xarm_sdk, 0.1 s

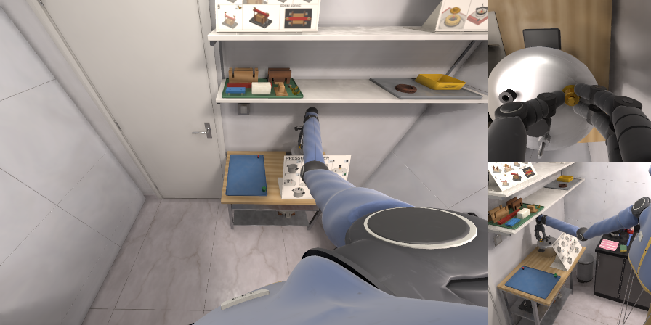R 826 -871 172, 0 0 -100, 83 -56 0, 11, tips 0 -18 176, 15 15 177, -15 16 178. Base. Head -26 44. Camera 131 -46 951, 64 -31 -70, -44 -90 0
arm.set_servo_cartesian([825.8, -871.3, 172.1, 179.7, 0.1, 56.0])
arm.set_gripper_position(60)
arm.move_thumb(0.0, -17.6, 176.1)
arm.move_index(15.2, 15.3, 177.4)
arm.move_middle(-15.2, 16.0, 177.6)
base.move(0.0, 0.0, 0.0)
head.move(-25.9, 44.1)

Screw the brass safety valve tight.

arm.set_servo_cartesian([826.4, -871.4, 172.7, 179.5, 0.0, 55.0])
arm.set_gripper_position(0)
arm.move_thumb(0.0, 4.3, 165.2)
arm.move_index(15.2, 0.0, 170.9)
arm.move_middle(-15.2, 0.6, 171.1)
head.move(-25.8, 44.0)
